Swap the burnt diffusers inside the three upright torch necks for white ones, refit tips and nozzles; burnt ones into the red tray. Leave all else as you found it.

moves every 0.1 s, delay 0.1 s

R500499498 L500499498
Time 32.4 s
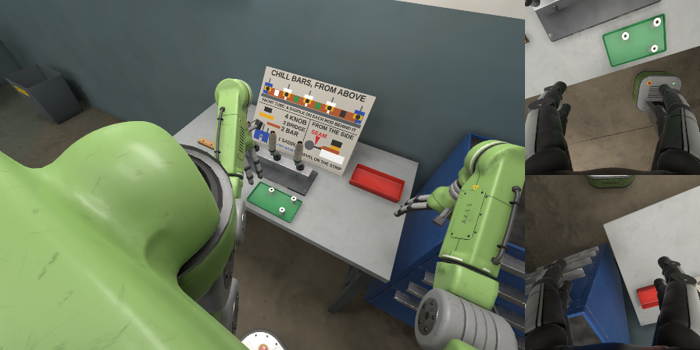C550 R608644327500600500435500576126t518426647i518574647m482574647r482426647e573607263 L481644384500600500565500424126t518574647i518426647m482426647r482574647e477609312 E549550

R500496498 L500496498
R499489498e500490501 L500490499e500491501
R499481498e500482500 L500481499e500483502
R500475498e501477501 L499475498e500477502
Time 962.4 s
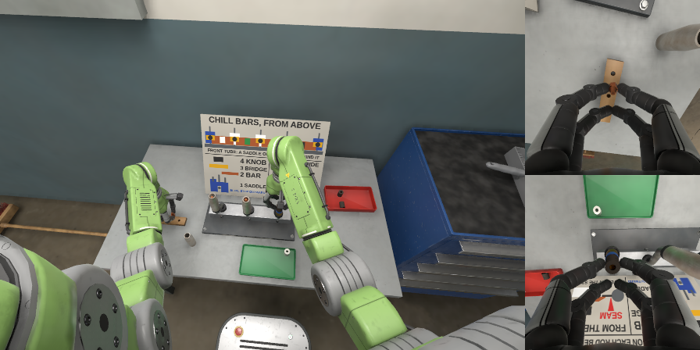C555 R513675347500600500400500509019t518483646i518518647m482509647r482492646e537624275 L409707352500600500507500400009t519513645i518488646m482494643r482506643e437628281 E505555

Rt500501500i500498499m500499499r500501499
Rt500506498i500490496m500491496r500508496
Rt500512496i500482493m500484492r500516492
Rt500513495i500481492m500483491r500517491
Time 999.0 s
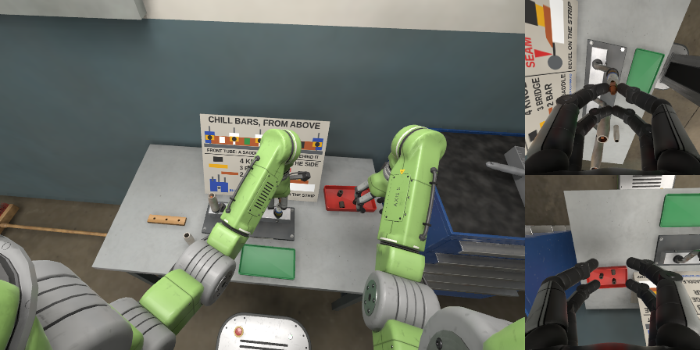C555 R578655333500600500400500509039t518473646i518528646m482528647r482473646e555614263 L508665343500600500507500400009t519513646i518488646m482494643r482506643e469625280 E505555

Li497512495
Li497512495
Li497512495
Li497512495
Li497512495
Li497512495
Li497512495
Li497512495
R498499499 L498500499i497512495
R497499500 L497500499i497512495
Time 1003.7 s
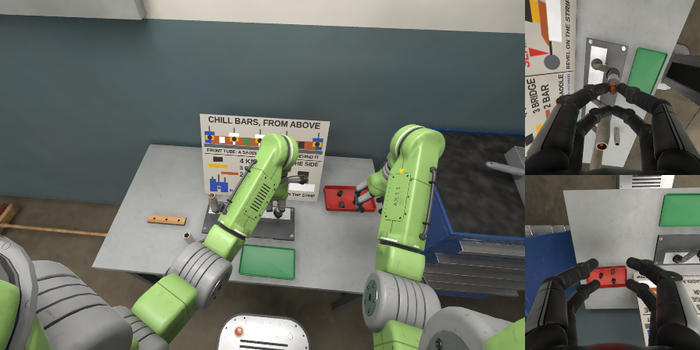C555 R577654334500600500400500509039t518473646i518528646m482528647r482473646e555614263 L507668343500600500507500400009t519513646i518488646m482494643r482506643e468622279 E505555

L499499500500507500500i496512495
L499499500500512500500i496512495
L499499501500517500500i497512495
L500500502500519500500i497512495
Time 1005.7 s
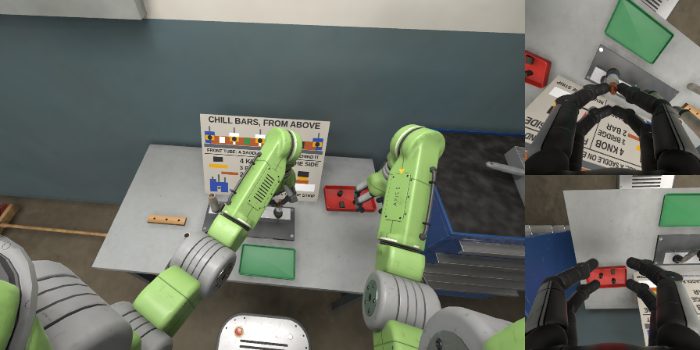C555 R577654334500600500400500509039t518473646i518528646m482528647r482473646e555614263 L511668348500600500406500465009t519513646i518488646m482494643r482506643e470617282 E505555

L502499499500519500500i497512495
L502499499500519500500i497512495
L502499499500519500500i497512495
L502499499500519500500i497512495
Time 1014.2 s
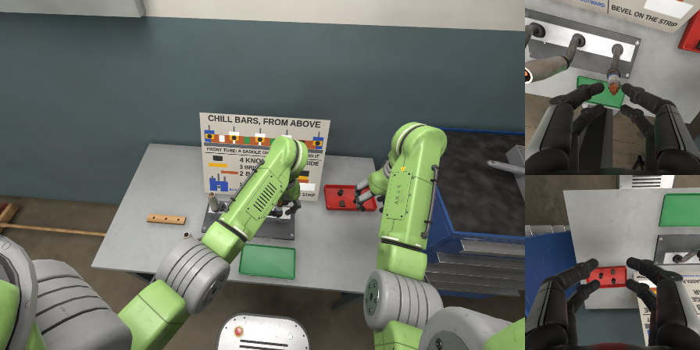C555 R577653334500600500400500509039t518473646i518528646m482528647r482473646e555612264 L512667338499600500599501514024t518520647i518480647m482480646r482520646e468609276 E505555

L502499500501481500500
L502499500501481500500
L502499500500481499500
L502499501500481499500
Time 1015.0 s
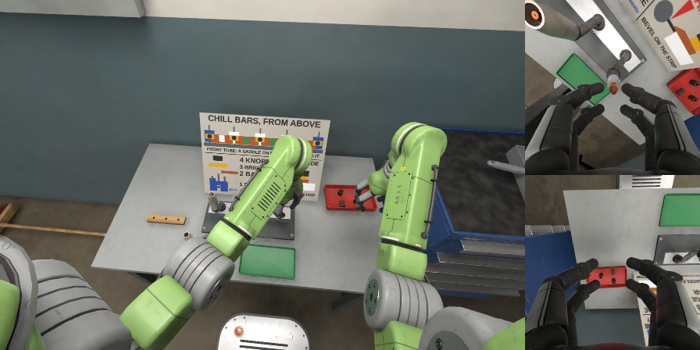C555 R577653334500600500400500509039t518473646i518528646m482528647r482473646e555612264 L515667339500600500574500567024t518520647i518480647m482480646r482520646e470612277 E505555

L501499502500481500500
L501499502500481500500
L501499501500481500500
L501499502500481500500
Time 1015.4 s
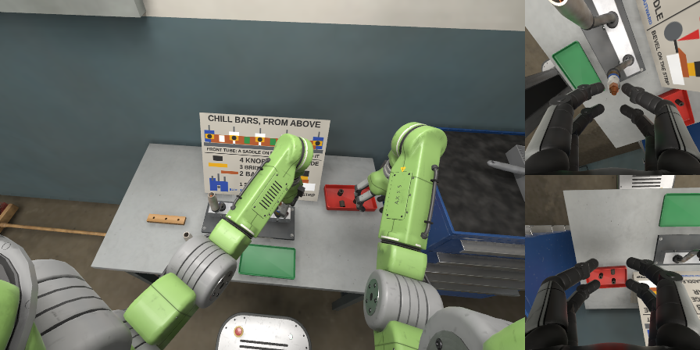C555 R577653334500600500400500509039t518473646i518528646m482528647r482473646e555612264 L516667340500600499552501586024t518520647i518480647m482480646r482520646e471613279 E505555

L500499502500481500500
L500498502501481500500
L500499502500481500500
L500499502500481500500
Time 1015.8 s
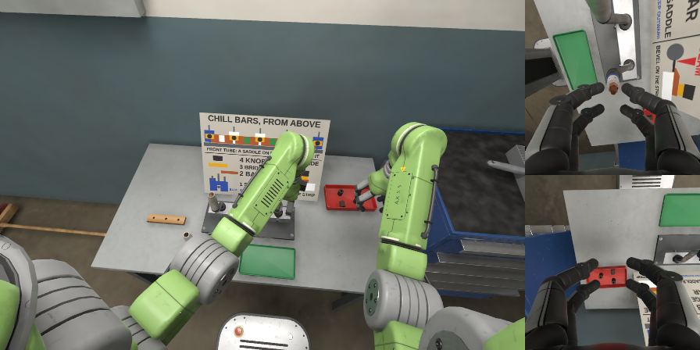C555 R577653334500600500400500509039t518473646i518528646m482528647r482473646e555612263 L516667342500600500525500597024t518520647i518480647m482480646r482520646e472614280 E505555

L499500502500480500500
L499500502500481500500
L499500502500481500500e501498502
L499499502501481500500e500496502
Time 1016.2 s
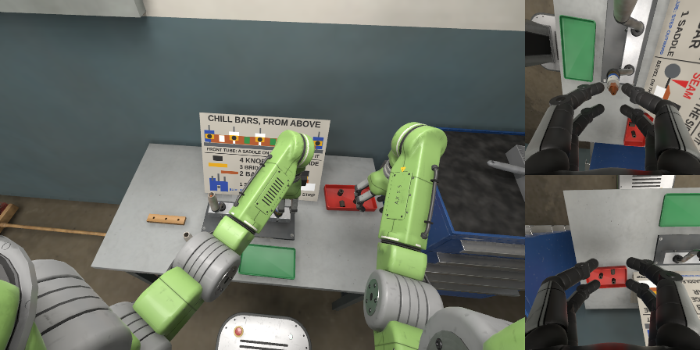C555 R577653334500600500400500509039t518473646i518528646m482528647r482473646e555612263 L517667343500600499495501600024t518520647i518480647m482480646r482520646e472615281 E505555

L499499502501480500500
L498499502500481499500
L498499502500481499500
L498499502500481500500
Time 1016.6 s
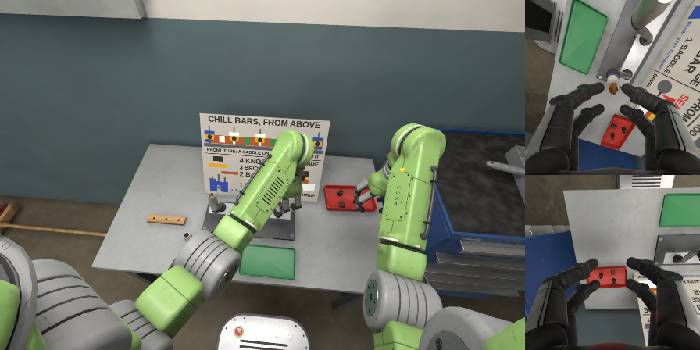C555 R577654334500600500400500509039t518473646i518528646m482528647r482473646e555613263 L517667345500600500466500594024t518520647i518480647m482480646r482520646e472615282 E505555

L498499502500481500500
L497499502500481500500
L497500502500481500500
L497500501500480500500
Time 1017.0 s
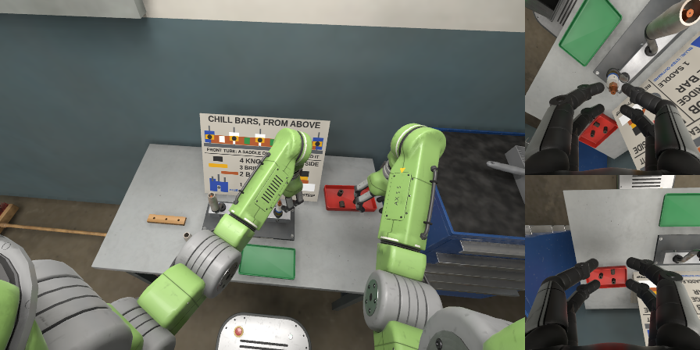C555 R577654334500600500400500509039t518473646i518528646m482528647r482473646e555613263 L516667346500600500440500580024t518520647i518480647m482480646r482520646e472617283 E505555

L497499501500480500500
L497499501500481500500
L497499501500481500500
L497499501500481500500
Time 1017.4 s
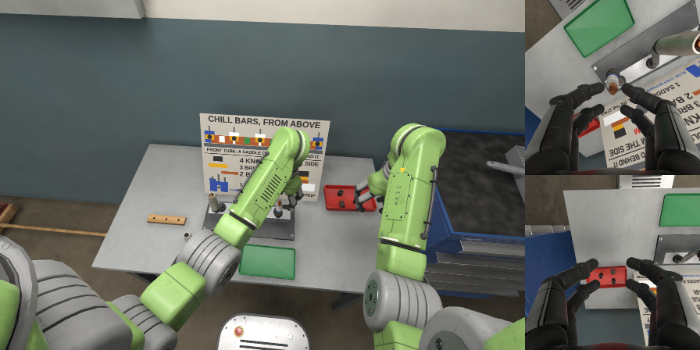C555 R577654334500600500400500509039t518473646i518528646m482528647r482473646e555613263 L515667347500600499419500559024t518520647i518480647m482480646r482520646e472618284 E505555

L497500501500481500500
L497500501501481500500
L496500500500481500500
L496500499500481500500
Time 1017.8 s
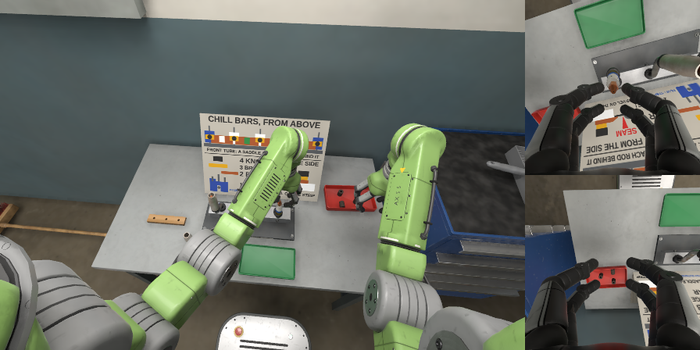C555 R577654334500600500400500509039t518473646i518528646m482528647r482473646e555613263 L514668348500600500406500533024t518520647i518480647m482480646r482520646e472619284 E505555

L496499500500481500500
L496499499500481500500
L496498499500481500500
L496499499500480500500
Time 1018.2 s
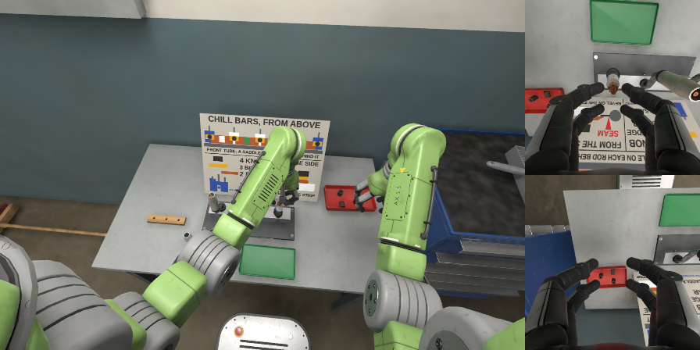C555 R577654334500600500400500509039t518473646i518528646m482528647r482473646e555613263 L513667348500600500400500504024t518520647i518480647m482480646r482520646e472620284 E505555

L496500498500480500500
L496499498500481500500
L496499498500481500500
L496499499501481500500
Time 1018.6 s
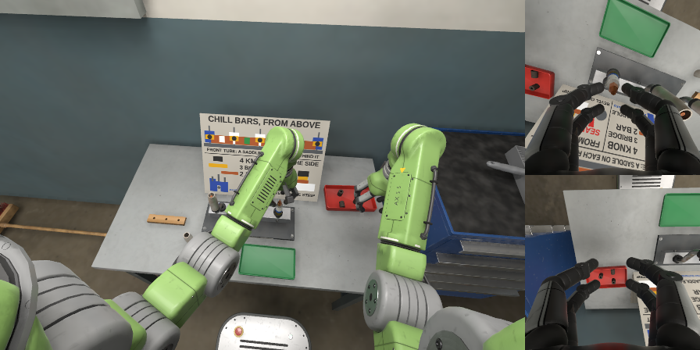C555 R577654334500600500400500509039t518473646i518528646m482528647r482473646e555613263 L511667348500600500403500474024t518520647i518480647m482480646r482520646e471622284 E505555

L496500498500481500500
L497499498500481500500
L497499498500481500500
L497499497500481500500
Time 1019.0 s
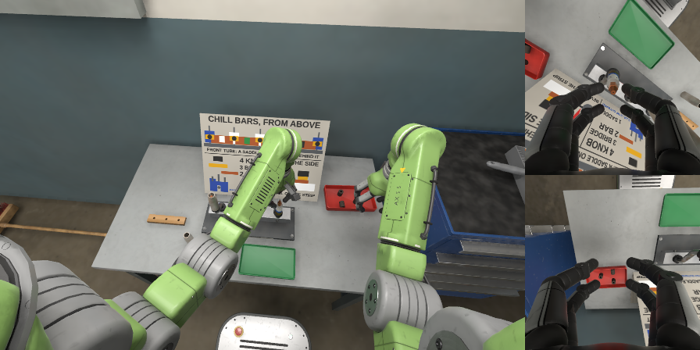C555 R577654334500600500400500509039t518473646i518528646m482528647r482473646e555613263 L510667348500600500415500447024t518520647i518480647m482480646r482520646e470623283 E505555

L497499497500481500500
L497500497500481500500
L497500497500481500500
L497499497500481500500
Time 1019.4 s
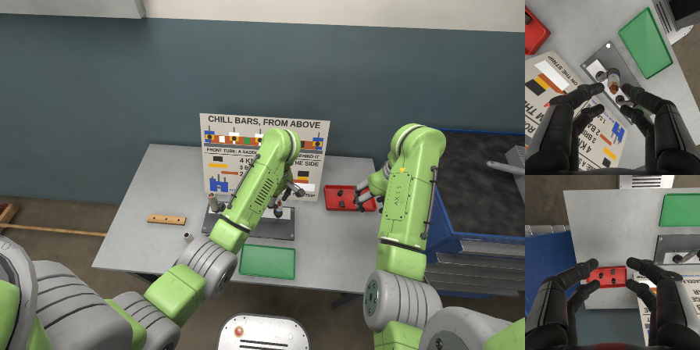C555 R577654334500600500400500509039t518473646i518528646m482528647r482473646e555613263 L509667347500600500434500425024t518520647i518480647m482480646r482520646e470625283 E505555

L497499496500480500500
L497500496500480500500e498500498
L498500496500481500500
L498499497500481500500
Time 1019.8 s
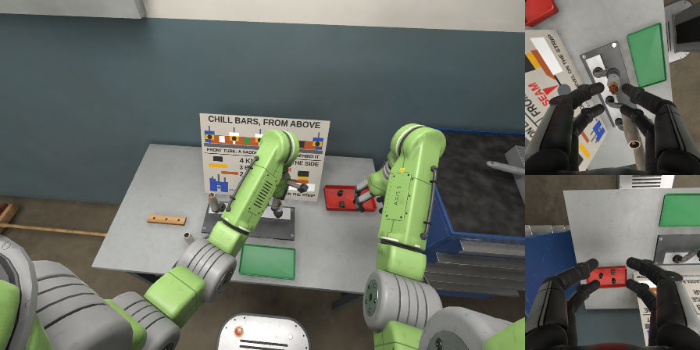C555 R577654334500600500400500509039t518473646i518528646m482528647r482473646e555613263 L508668346500600500459500409024t518520647i518480647m482480646r482520646e469626282 E505555

L499499497500481500500
L499499496500481500500
L499499496500481500500
L499500496500484500500
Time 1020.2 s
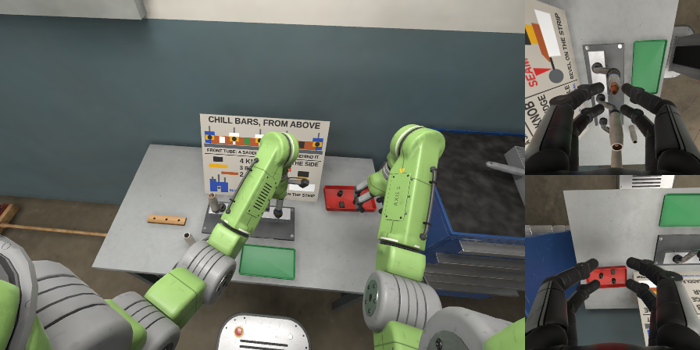C555 R577654334500600500400500509039t518473646i518528646m482528647r482473646e555613263 L507668344500600500487500401024t518520647i518480647m482480646r482520646e469627281 E505555

L499500497500488500500
L499499498500493500500
hold
hold
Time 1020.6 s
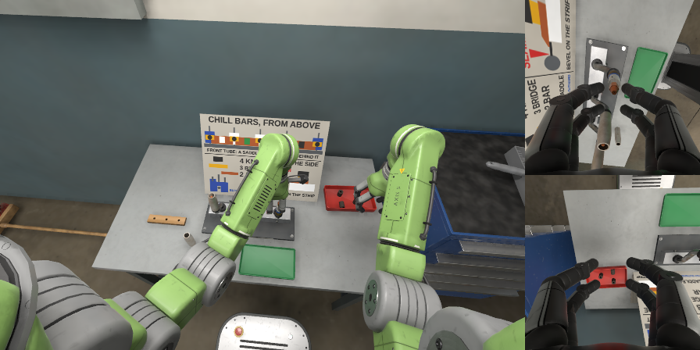C555 R577654334500600500400500509039t518473646i518528646m482528647r482473646e555613263 L507668344500600500506500400024t518520647i518480647m482480646r482520646e469628281 E505555

L499500499
L499501498t500497500i500503500m500503500r500498500
Lt500497499i500503499m500503499
Lt500494498i500509498m500508498r500492498
L499500499t500498500i500502500m500502500r500497500
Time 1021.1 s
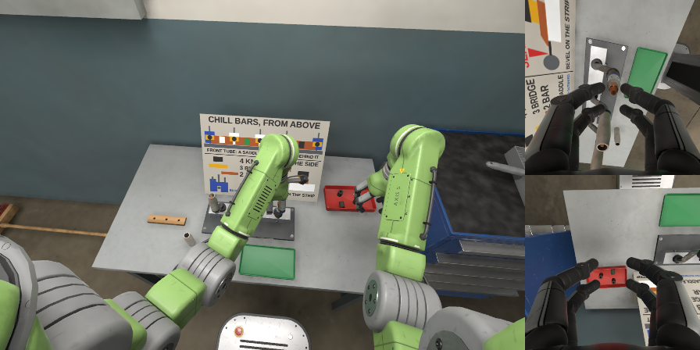C555 R577654334500600500400500509039t518473646i518528646m482528647r482473646e555613263 L507668343500600500506500400020t518518647i518482646m482482646r482519646e469628280 E505555

Lt500497499i500503499m500503499r500496499
Lt500494498i500508497m500508497r500493497
Lt500490496i500513495m500513495r500487495
Lr500490496
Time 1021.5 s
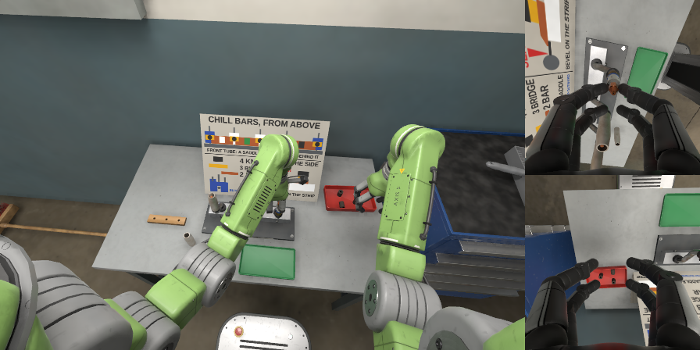C555 R577654334500600500400500509039t518473646i518528646m482528647r482473646e555613263 L507669343500600500506500400012t518514646i518487645m482487645r482513645e469629280 E505555

L499499499t500491497r500494498
Li500511496
hold
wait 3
L499499500501504500500
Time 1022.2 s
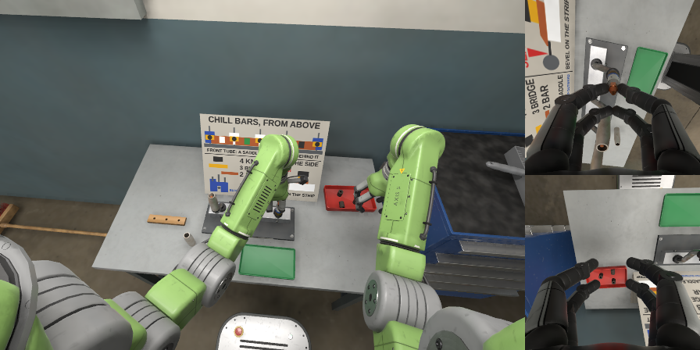C555 R577654334500600500400500509039t518473646i518528646m482528647r482473646e555613263 L507669343500600500506500400009t518513646i518488645m482494642r482507643e469629280 E505555

L499500501501508500500
L499500501500513500500
L499499502500518500500
L500500503500519500500
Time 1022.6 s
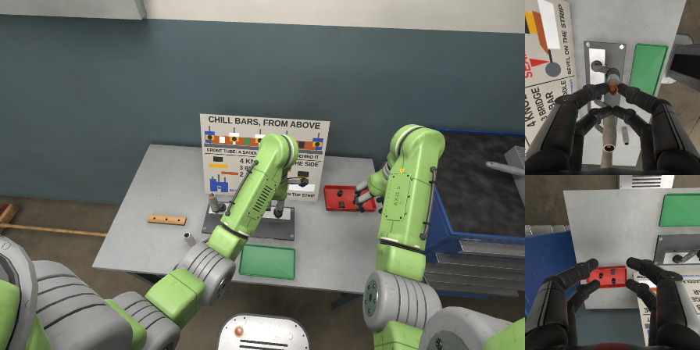C555 R577654334500600500400500509039t518473646i518528646m482528647r482473646e555613264 L507669344500600500491500400009t518513646i518488645m482494642r482507643e469628281 E505555

L500500503500519500500
L500499503500520500500
L501499502500520500500
L501500502500519500500
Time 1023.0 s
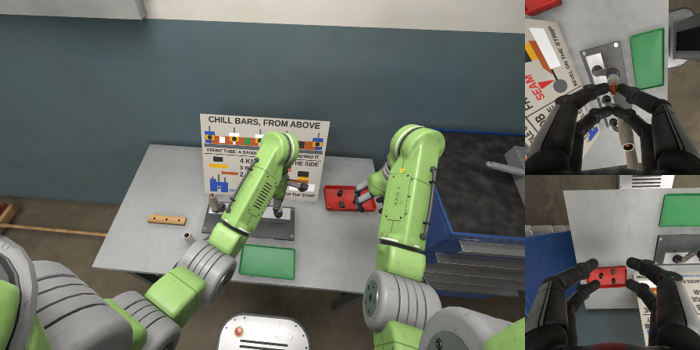C555 R577654334500600500400500509039t518473646i518528646m482528647r482473646e555613264 L508669346500600500462500408009t518513646i518488645m482494642r482507643e469627282 E505555

L501500502500519499500
L501500502500519499500
L501500502501519500500
L502500501501519500500
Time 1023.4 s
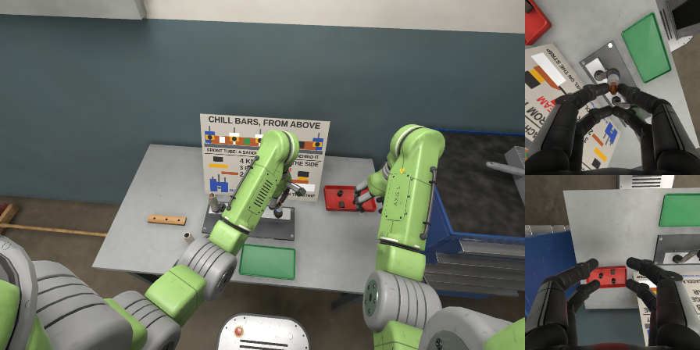C555 R577654334500600500400500509039t518473646i518528646m482528647r482473646e555613264 L509669347500600500437500423009t518513646i518488645m482494642r482507643e470626283 E505555

L502500501500519500500
L502500501500519500500
L502499501500519500500
L502499500500519500500
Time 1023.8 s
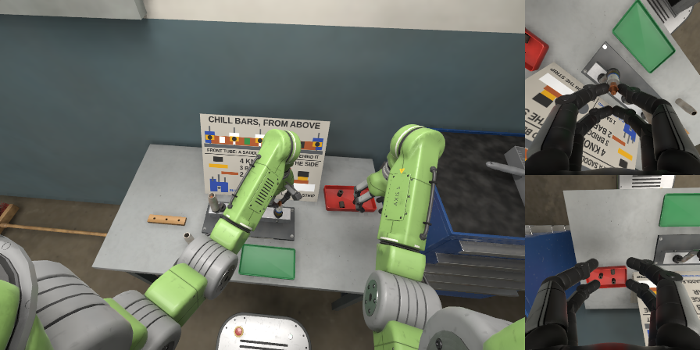C555 R577654334500600500400500509039t518473646i518528646m482528647r482473646e555613263 L510669348500600500417500444009t518513646i518488645m482494642r482507643e470625283 E505555

L502499500500519500500t500492497i500509496m500502499r500498499
L502499500500520500500t500496498i500505498m500498501r500502501
L502499500500520500500t500497499i500503499m500497502r500503502
L502499499501519500500t500496499i500504499
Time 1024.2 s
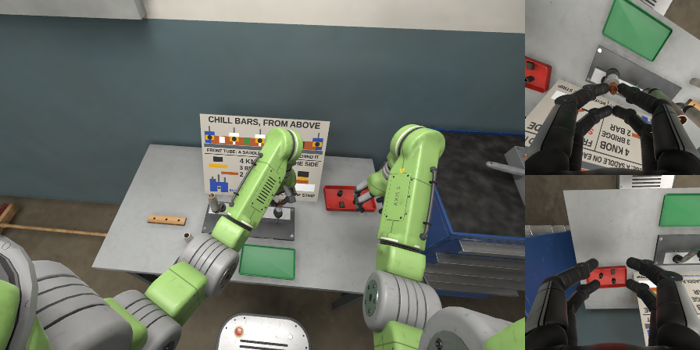C555 R577654334500600500400500509039t518473646i518528646m482528647r482473646e555613263 L511669348500600500404500472010t518513646i518487645m482493643r482508643e471623284 E505555

L502499499501519500500t500497499
L503500499500519500500t500495498i500505498
L503500499500519500500t500495499i500506498m500501500r500499500
L503500499500519499500t500495498i500506498
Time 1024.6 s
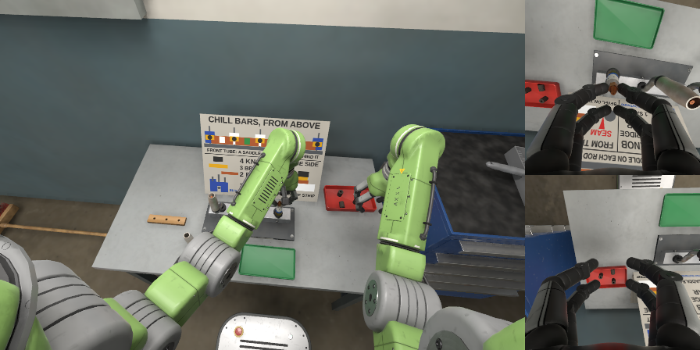C555 R577654334500600500400500509039t518473646i518528646m482528647r482473646e555613263 L513669348500600500400500501010t518514646i518487645m482491644r482509644e472622284 E505555

L502500498500519499500t500493498i500508498m500503499r500497499
L502499498500519500500t500492497i500509497m500504498r500496498
L503499498500519500500t500492497i500511496m500505498r500495498
L502500498500519500500t500491496i500512495m500505498r500495498
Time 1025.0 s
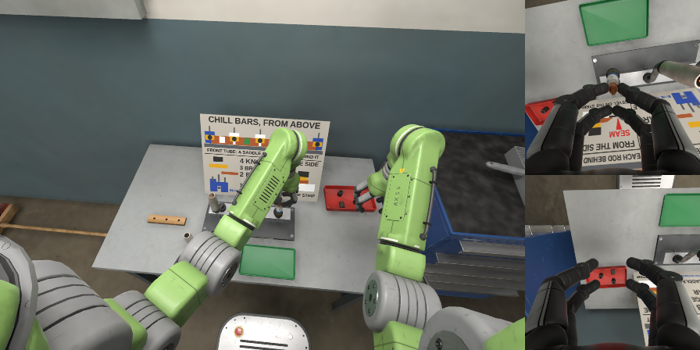C555 R577654334500600500400500509039t518473646i518528646m482528647r482473646e555613263 L514669348500600500404500530010t518513646i518488646m482493643r482507644e472621284 E505555

L502499497500519500500t500490496i500513495m500506498r500494498
L502499497500519500500m500506497r500494497
L502500497500520500500
L502500497500520500500
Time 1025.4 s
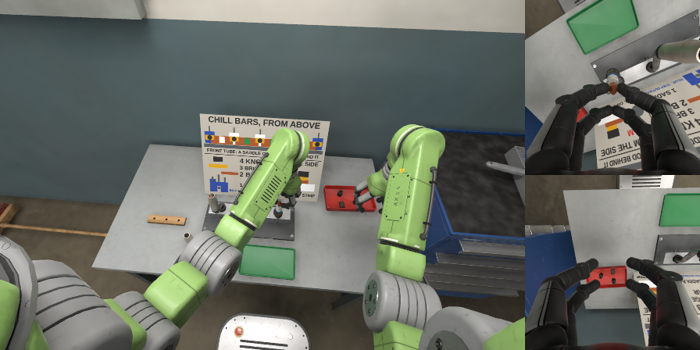C555 R577654334500600500400500509039t518473646i518528646m482528647r482473646e555613263 L515669347500600500417500556009t519513646i518488646m482494643r482506643e472620284 E505555

L502499496500519500500
L501500496500519500500
L501500497500519500500
L501500496500519500500
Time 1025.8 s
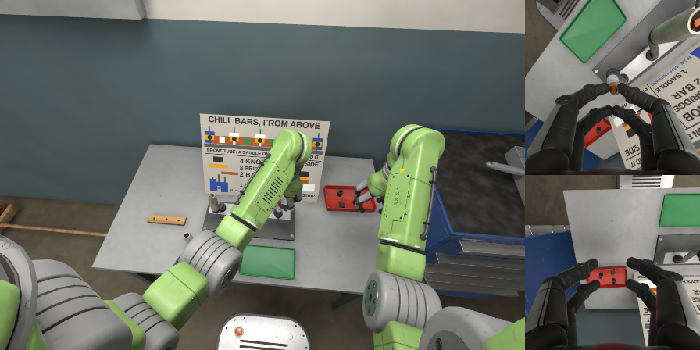C555 R577654334500600500400500509039t518473646i518528646m482528647r482473646e555613263 L516669346500600499438500578009t519513646i518488646m482494643r482506643e473619283 E505555

L501500496501519499500
L500500496500519499500
L500500496500519500500
L500500496500519500500
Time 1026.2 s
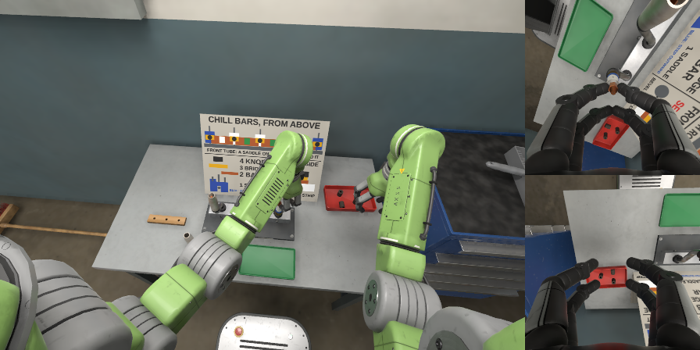C555 R577654334500600500400500509039t518473646i518528646m482528647r482473646e555613263 L517669345500600500463500593009t519513646i518488646m482494643r482506643e473618283 E505555

L500500496500519500500
L499500495500519500500
L499500495500519500500
L499501495500520500500
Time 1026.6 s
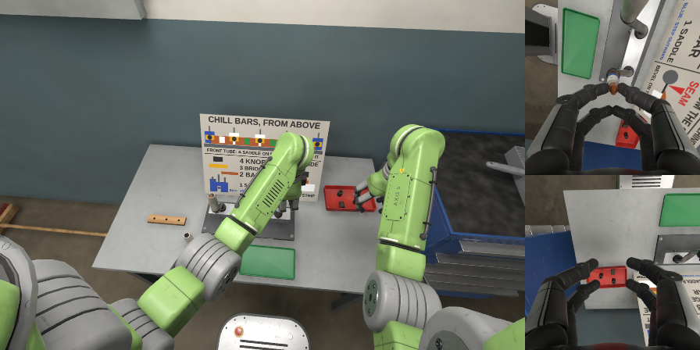C555 R577654334500600500400500509039t518473646i518528646m482528647r482473646e555613263 L517669343500600500491500600009t519513646i518488646m482494643r482506643e472618281 E505555

L498500495500520500500
L498500496500519499500
L498500496500519499500
L498500496500519500500
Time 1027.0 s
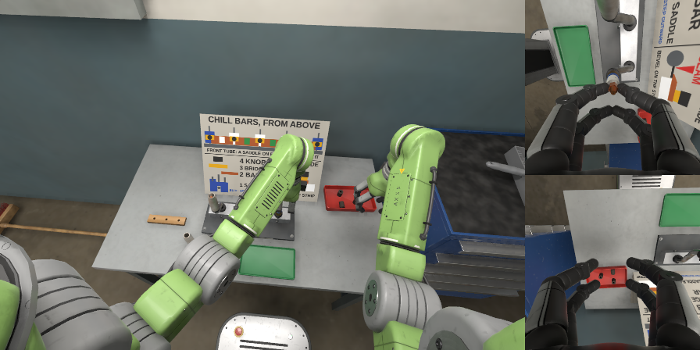C555 R577654334500600500400500509039t518473646i518528646m482528647r482473646e555613263 L517669342500600500522500598009t519513646i518488646m482494643r482506643e472617280 E505555

L498500496500519500500
L497500496500519500500i501512495
L497500496500519500500i501512495
L497500496500519500500i501512495
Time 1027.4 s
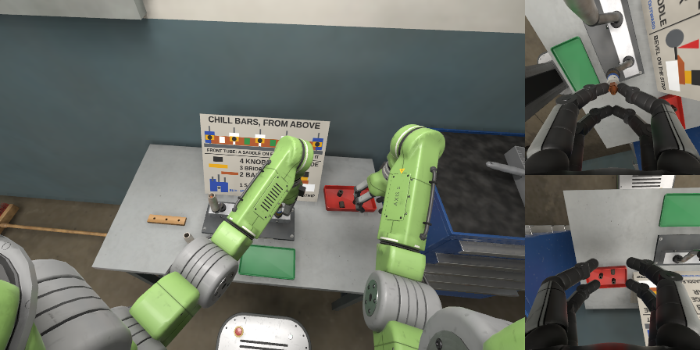C555 R577654334500600500400500509039t518473646i518528646m482528647r482473646e555613263 L516669341500600500549500587009t519513646i518488646m482494643r482506643e471616279 E505555

L497500496500519500500i501512495
L497500496500519500500i501512495
L497500496500519500500i502512495
L496500497500519500500i502512495
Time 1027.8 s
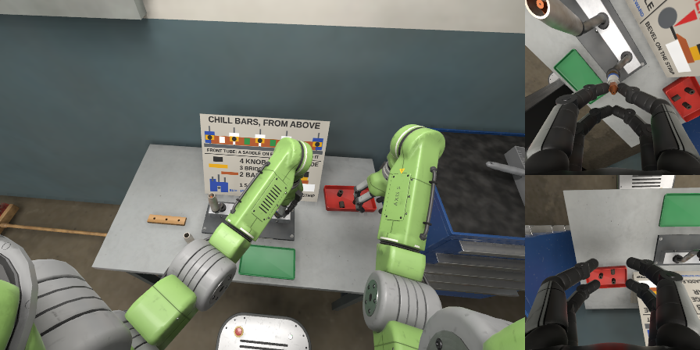C555 R577654334500600500400500509039t518473646i518528646m482528647r482473646e555613263 L515669339500600500572500569009t519513646i518488646m482494643r482506643e470616278 E505555

L496500497500519500500i502512495
L496500497500519500500i502512495
L496500497499519500500i502512495
L496500497499519500500i502512495
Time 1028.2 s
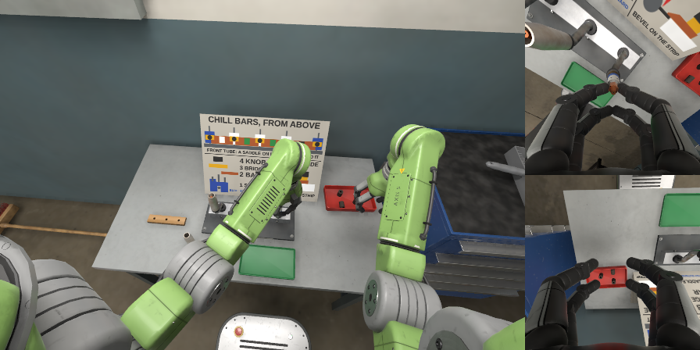C555 R577654334500600500400500509039t518473646i518528646m482528647r482473646e555613263 L514669339499600500589500545009t519513646i518488646m482494643r482506643e469615277 E505555

L496501498500519500500i502512495
L495501498500520500500i502512495
L495500498500520500500i502512495
L496500499500519500500i502512495
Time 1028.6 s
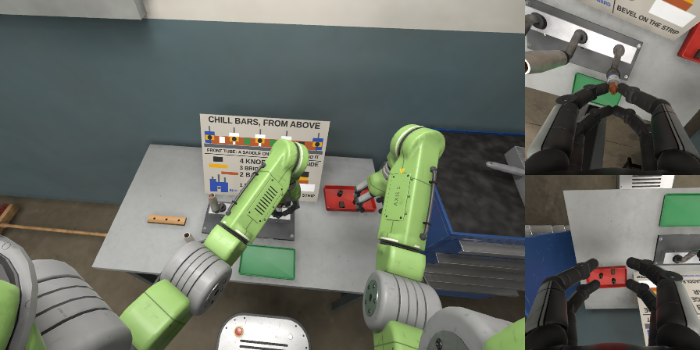C555 R577654334500600500400500509039t518473646i518528646m482528647r482473646e555613263 L512669338499600500599501516009t519513646i518488646m482494643r482506643e468614276 E505555

L496500499500519500500i502512495
L496501499500519500500i502512495
L496501500500519500500i502512495
L495500500500519500500i502512495
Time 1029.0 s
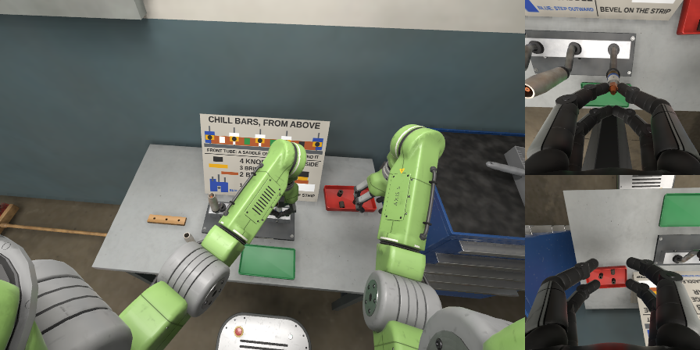C555 R577654334500600500400500509039t518473646i518528646m482528647r482473646e555613263 L511669338499600500599501487009t519513646i518488646m482494643r482506643e468613275 E505555

L495500500500519500500i502512495
L496500500499519500500i502512495
L496500501499519500500i503512495
L497500500500515500500i503513495
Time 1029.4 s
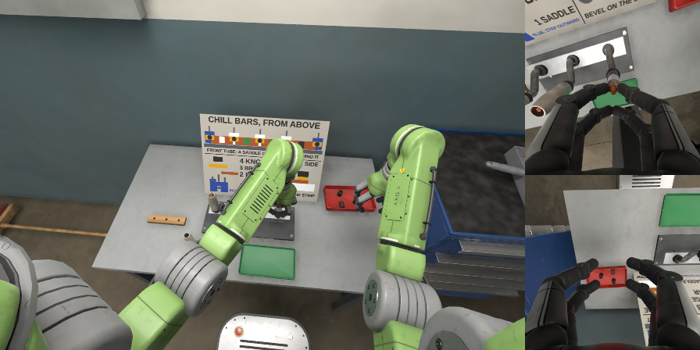C555 R577654334500600500400500509039t518473646i518528646m482528647r482473646e555613264 L510669339500600500591500459009t519513646i518488646m482494643r482506643e467611275 E505555

L497500500501511500500i503512495
Li503512495
L499500499500501500500i503512495
Li503512495
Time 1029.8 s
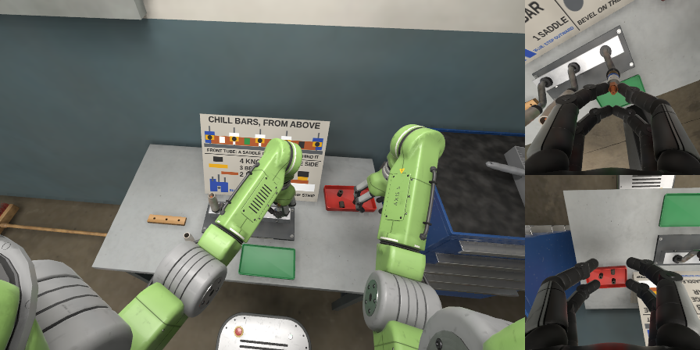C555 R577654334500600500400500509039t518473646i518528646m482528647r482473646e555613264 L509669339500600500585501447009t519513646i518488646m482494643r482506643e467611275 E505555

Lt499490496i503513495
Li503513495
Li503512495
Li503512495
Li503513495
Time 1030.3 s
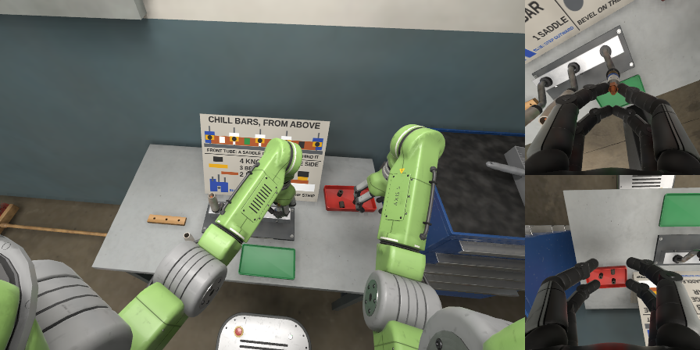C555 R577654334500600500400500509039t518473646i518528646m482528647r482473646e555613263 L509669339500600500585500447009t518513646i518488646m482494643r482506643e467611275 E505555

Lt500492497i502510496m500504498r500496498
Lt500497499i501503499m500501499r500499499
Lt500501500i500499500m500499500r500501500
Lt500501500i500499500m500499500r500501500
Lt500502500i500498500m500498500r500502500
Lt500502500i500498500m500498500r500502500
Lt500505500i500495500m500494501r500506501
Lm500491502r500508502
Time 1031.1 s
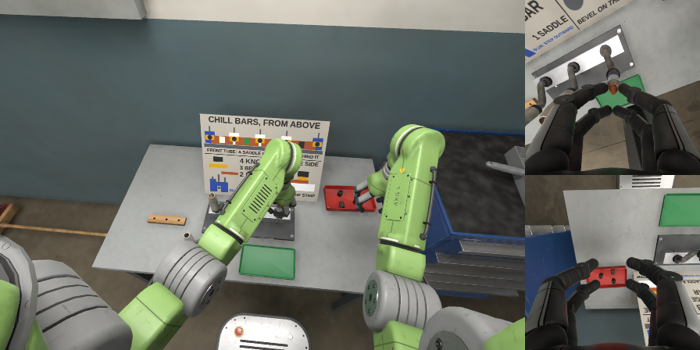C555 R577654334500600500400500509039t518473646i518528646m482528647r482473646e555613263 L509669339500600500585500447015t518516647i518485646m482492643r482509643e467611275 E505555

Li500496500m500491502r500508502
Lm500493502r500506502
hold
L500499499500496500500m500498501r500502501
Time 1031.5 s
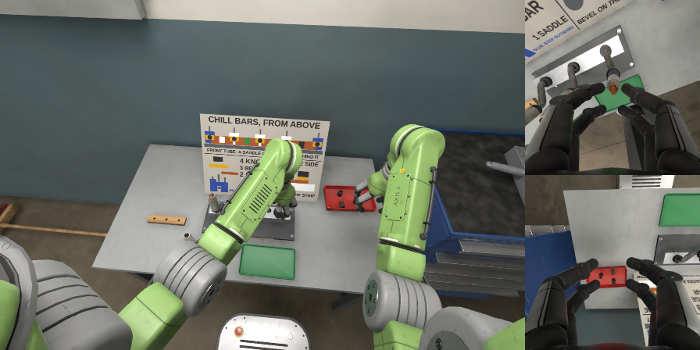C555 R577654334500600500400500509039t518473646i518528646m482528647r482473646e555613263 L509669339500600500585500447023t518520647i518481646m482483645r482517646e467611275 E505555

L500499498500491500500
L501499498500487500500r500501500
L501500498500483500500r500501500
L502500498500481500500m500499500
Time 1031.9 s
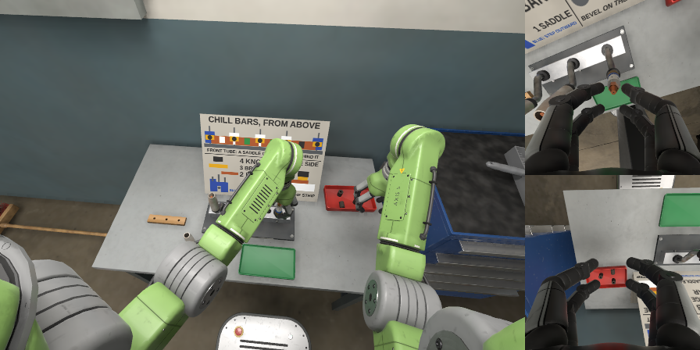C555 R577654334500600500400500509039t518473646i518528646m482528647r482473646e555613263 L510669339499600500591500458024t518520647i518480646m482481646r482519646e467611275 E505555

L503500498500480500500
L503500498500480500500
L502500498500481500500
L502499499501481500500
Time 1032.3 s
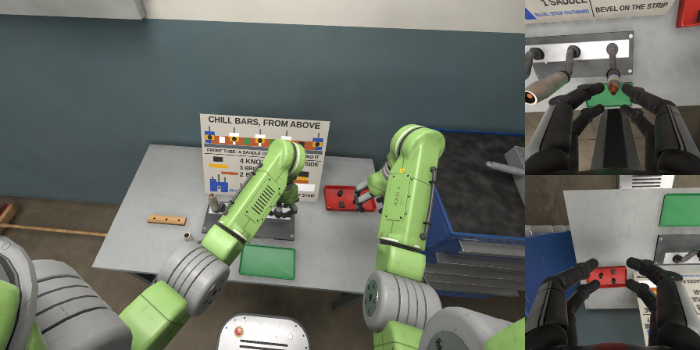C555 R577654334500600500400500509039t518473646i518528646m482528647r482473646e555613263 L511669338499600500599501487024t518520647i518480646m482480646r482520646e468613275 E505555

L502499499500481500500
L502499499500481499500
L502499499500481499500
L502500499500481500500
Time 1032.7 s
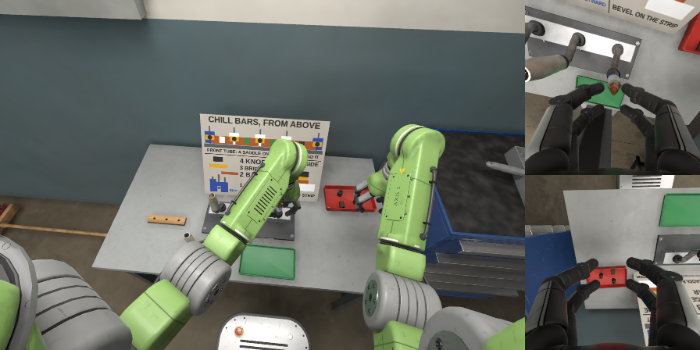C555 R577654334500600500400500509039t518473646i518528646m482528647r482473646e555613263 L512669338500600500599500516024t518520647i518480646m482480646r482520646e468614276 E505555

L503499501500481500500
L503499501500481500500
L502499500500481500500
L502500500500481500500
